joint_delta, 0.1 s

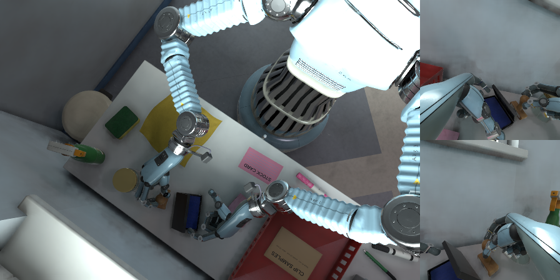R joints 40 55 -36 113 1 -57 109, 670 -180 807, 41 49 -77, 87 -45 18, 24, tips 16 69 127, 26 110 127, 7 110 127, -9 62 61, -21 61 54. L joints 112 42 -127 105 -9 -39 -157, 636 -54 801, 0 -82 -58, -98 -11 15, 71, tips 16 -25 127, 16 -155 128, 7 -69 82, -9 -63 72, -21 -60 63. Torso joints 255. Camera 550 -78 1672, -12 -9 -99, -57 82 -1

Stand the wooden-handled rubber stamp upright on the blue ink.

R525521512526543469486486t500506499i499495499m500496499r499501498l500500498 L499500500500500500500500t500502499i500500500m500500500r500500500l501500500
